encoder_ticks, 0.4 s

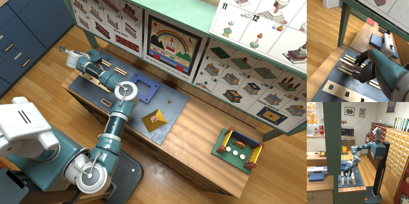R joints 83 -16 -90 75 46 -79 97, 498 329 99, -1 22 -98, 100 4 0, 27, tips 15 26 124, 23 68 125, 7 67 125, -10 40 66, -21 39 59. Torso joints 688. Base. Camera 183 -367 1027, 30 26 -92, 57 -82 -5
2996,1866,1019,2901,2571,1148,3149,27,15,26,124,23,68,125,7,67,125,-10,40,66,-21,39,59,688,0,0,2048

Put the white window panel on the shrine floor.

2996,1866,1019,2901,2571,1148,3149,16,15,32,124,23,63,125,6,60,125,-10,40,66,-21,39,59,688,0,0,2048
